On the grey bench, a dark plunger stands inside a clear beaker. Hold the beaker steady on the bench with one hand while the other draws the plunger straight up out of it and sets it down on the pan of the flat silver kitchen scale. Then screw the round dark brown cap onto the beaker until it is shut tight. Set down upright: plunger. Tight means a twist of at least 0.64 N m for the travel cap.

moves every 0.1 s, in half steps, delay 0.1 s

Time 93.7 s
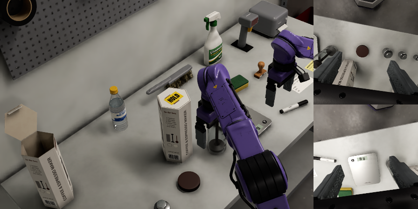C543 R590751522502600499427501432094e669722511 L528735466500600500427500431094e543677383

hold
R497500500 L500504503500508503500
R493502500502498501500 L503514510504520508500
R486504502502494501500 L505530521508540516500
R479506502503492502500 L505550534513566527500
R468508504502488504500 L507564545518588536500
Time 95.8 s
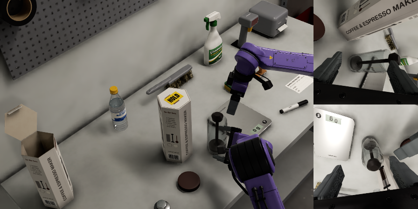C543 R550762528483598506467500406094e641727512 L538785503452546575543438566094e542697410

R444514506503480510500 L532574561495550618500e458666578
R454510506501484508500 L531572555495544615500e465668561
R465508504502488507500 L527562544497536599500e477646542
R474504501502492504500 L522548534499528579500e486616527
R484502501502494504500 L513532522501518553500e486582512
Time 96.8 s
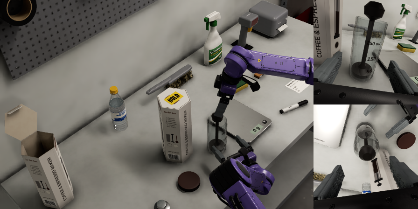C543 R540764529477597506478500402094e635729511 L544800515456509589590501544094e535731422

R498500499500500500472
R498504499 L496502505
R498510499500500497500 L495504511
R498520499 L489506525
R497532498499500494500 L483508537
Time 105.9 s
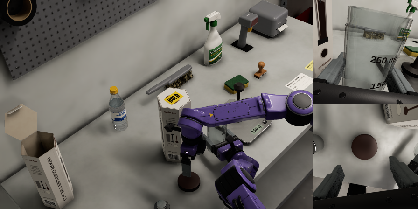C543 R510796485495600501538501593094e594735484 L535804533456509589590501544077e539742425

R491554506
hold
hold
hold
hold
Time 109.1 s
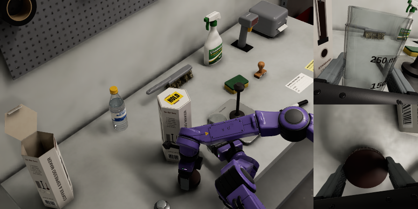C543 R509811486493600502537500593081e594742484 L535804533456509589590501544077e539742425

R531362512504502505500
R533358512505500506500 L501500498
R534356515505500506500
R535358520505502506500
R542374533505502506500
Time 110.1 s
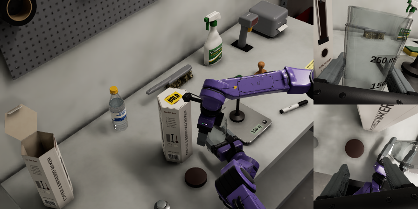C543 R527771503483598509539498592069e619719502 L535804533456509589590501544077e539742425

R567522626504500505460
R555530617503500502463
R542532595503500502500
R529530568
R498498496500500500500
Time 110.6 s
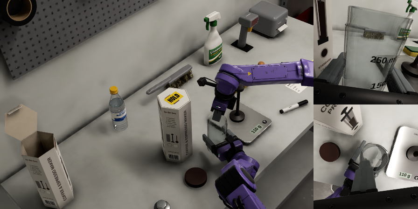C543 R538776524481597511539497592000e630722508 L535804533456509589590501544077e539742425

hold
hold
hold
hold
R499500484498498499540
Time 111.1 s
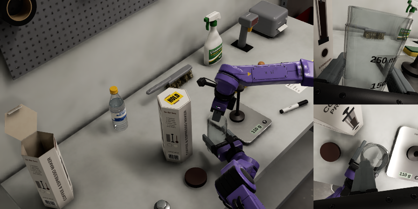C543 R536774521481598511539497592000e629721507 L535804533456509589590501544077e539742425

R497502463497494498540
R490502426494490495540
R483504398490486493540
R475514388491482489540
R468530392491480486522
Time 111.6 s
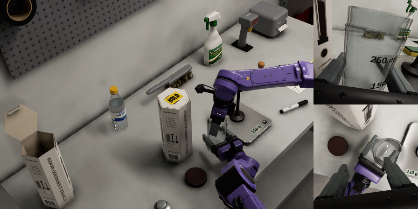C543 R534775508484598506533500594083e626720506 L535804533456509589590501544077e539742425

R457556414493480485500
R448578435495480486500
R441596452495480486500
R440602461497482488500
R441602469498484489500
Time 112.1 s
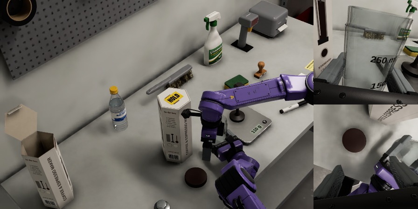C543 R525789494493600500520501598094e610727499 L535804533456509589590501544077e539742425

R444598474499486492500
R454580479
R465560484
R477536491
hold
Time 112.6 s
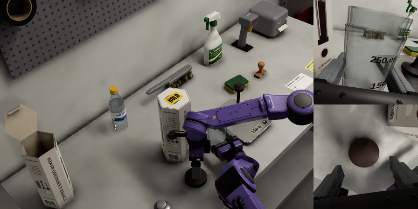C543 R516804490498600499514501599094e599736490 L535804533456509589590501544077e539742425

hold
hold
hold
R500510500
R500520500
R503538500
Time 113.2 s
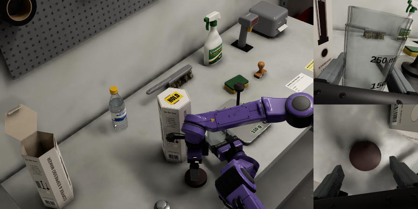C543 R516805490497600499514501599094e598737489 L535804533456509589590501544077e539742425

R503552500
R502564501
R500566500
R499554502
R500540500
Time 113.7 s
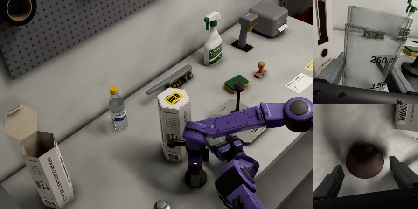C543 R516816490497600499514501599094e598743488 L535804533456509589590501544077e539742425

hold
R499512502500500500460
R499506502500500500460
R500504500500500500460
R500504500500500500490
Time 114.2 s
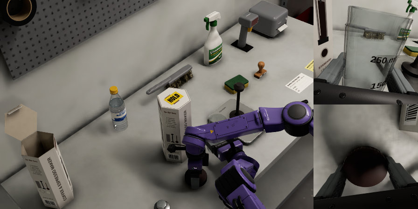C543 R516820490497600499514501599081e597745488 L535804533456509589590501544077e539742425

R500504500500500500490
R500504500500500500490
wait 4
R500492500
R500478500
R500448500500502500500
R498418499502504501500
R498388499502508504500
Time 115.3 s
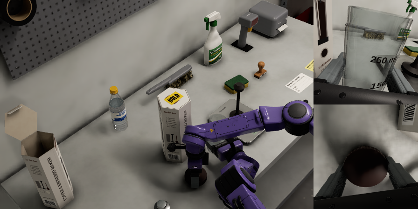C543 R516815490497600500515501599081e598742489 L535804533456509589590501544077e539742425

R498366499504512508500
R499350502504516508500
R501344506506516509500
R508356516504516508500
R519374531506516509500
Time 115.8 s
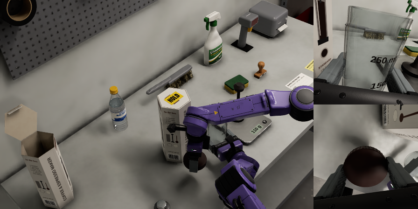C543 R515789491492600503523499597081e602727491 L535804533456509589590501544077e539742425

R540410561505518511500
R558442590505518511500
R575470612504516508500
R581486623504514508500
R585500624504512505500
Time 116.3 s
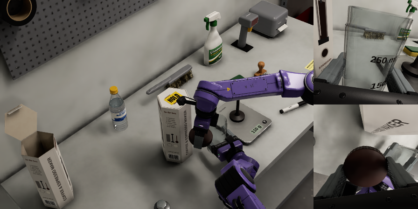C543 R524774505486599508534498594081e616720501 L535804533456509589590501544077e539742425

R583508617504510505500
R571514596
R552518571502504501500
R533518544
R516514522500502500500
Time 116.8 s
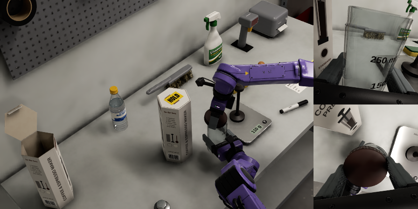C543 R538776524483598510539497592081e629722508 L535804533456509589590501544077e539742425

hold
hold
R500502500
hold
hold
hold
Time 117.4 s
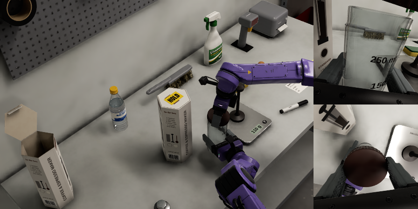C543 R539778526483598510540497592081e630722508 L535804533456509589590501544077e539742425

hold
R502504497502500501500
R502508494
R503512492
R501514496
R500514497
R497510500
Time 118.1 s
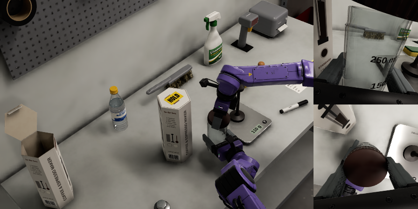C543 R540780525483598511539497592081e631723509 L535804533456509589590501544077e539742425

R495504504
R494502505
R491500506
R493502502497500498500
R494500501495500494500
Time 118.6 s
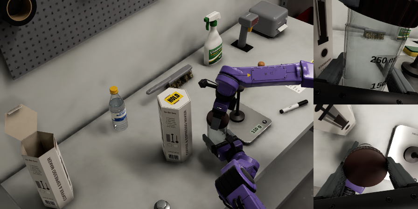C543 R539781526483598510540497592081e629723508 L535804533456509589590501544077e539742425

R496502502493500490500
R499504502491500486500
R499506502489500485500
R500508500487500483500
R501510498491500486500
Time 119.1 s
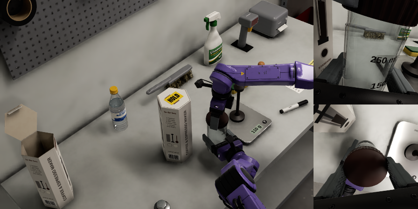C543 R538782526492600504539500592081e623724505 L535804533456509589590501544077e539742425

R502512497493500490500
R504512495
R504512495
R502510497
hold
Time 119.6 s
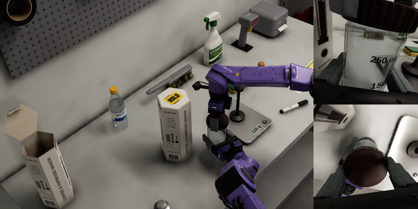C543 R539784526497600501540500592081e620725504 L535804533456509590590501544077e539742425

R500504497
hold
hold
R500504497500516500500
R500504497498534499500
R500504497498564499500
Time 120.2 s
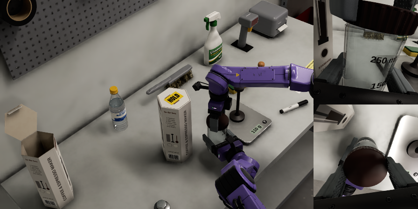C543 R539784526497600501545500589081e620725504 L535804533456509590590501544077e539742425

R500506497497590500500
R500506497497618500500
R500504497497638500500
R498504496497650500500
R498504496497654500500
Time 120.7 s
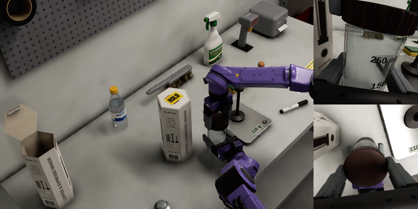C543 R538784526498600503594501535081e620726504 L535804533456509590590501544077e539742425

R498504496497656500500
R500504497497658500500
R498504499499658502500
R498504499499658502500e501520506
R498504499499656502500
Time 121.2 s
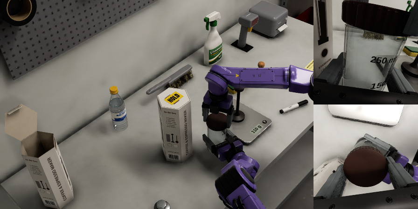C543 R538784527501600503578501437081e620727505 L535804533456509590590501544077e539742425

R498504499499654502500
R500504500499638502500
R500504500499622502500
R500504500499600502500
R500504500499582502500
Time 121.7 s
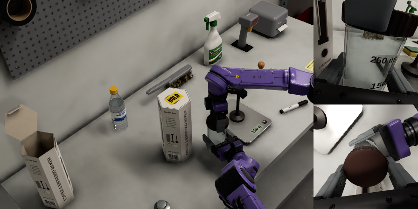C543 R538784527502600502501502400081e620730505 L535804533457509590590501544077e539742425

R500504500500564500500
R500504500500552500500
R498504499500540500500
R498504499500530500500
hold
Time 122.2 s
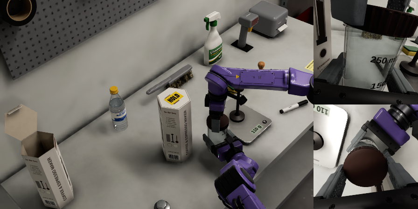C543 R538784528503600501471502404081e620731505 L535804533459509591591501541077e539742425

hold
hold
hold
R500500500500500500500
hold
hold
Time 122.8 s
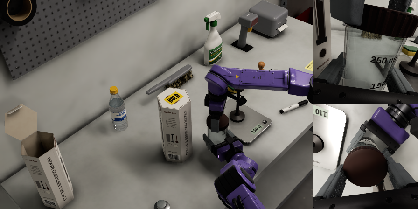C543 R538784528503600501470502405081e620731505 L535804533459509591591501542077e539742425

R500500500
R500500500500500500500
hold
hold
hold
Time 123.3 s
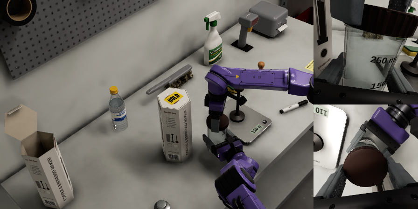C543 R538784528502600501471501404081e620731505 L535804533457509590590501543077e539742425

R500500500500502500514 L499500502500498500517
hold
L500500500
hold
hold
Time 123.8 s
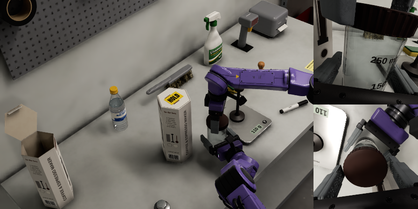C543 R538785528502600500471501404094e620731505 L535804533457509590590501544094e539742425

hold
R498492499 L504498491
R501480498 L510496480
R502458497 L518494461
R510438493 L527490446
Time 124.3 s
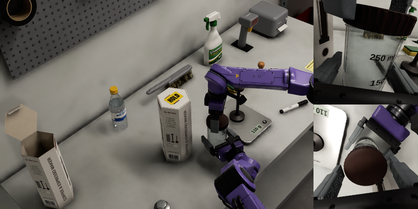C543 R538782528502600500470501405094e620729505 L536803530456509590590501544094e538741424

R522420484 L536484427
R537412473 L544478413e464462481
R552412463 L545474409
R557420460 L542472412
R552436463 L535474429
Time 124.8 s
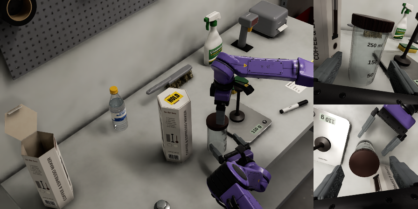C543 R545766523502600501470501404094e627721507 L544800515457510590590501544094e532733421

R541454471 L525480449
R526472482 L515488469
hold
L502498494
hold
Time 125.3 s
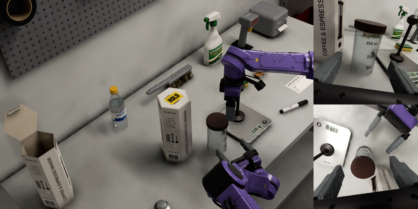C543 R550760519502600501470501405094e633718508 L547797508456509590590501544094e530730420

hold
hold
hold
hold
hold
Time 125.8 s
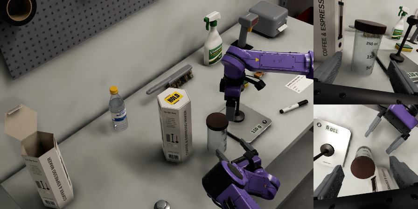C543 R550760519502600501470501404094e633718508 L547797508456509590590501544094e530730420

hold
hold
hold
hold
hold
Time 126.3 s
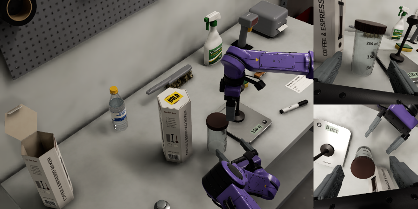C543 R550760519502600501470501404094e633718508 L547797508456509590590501544094e530730420

done
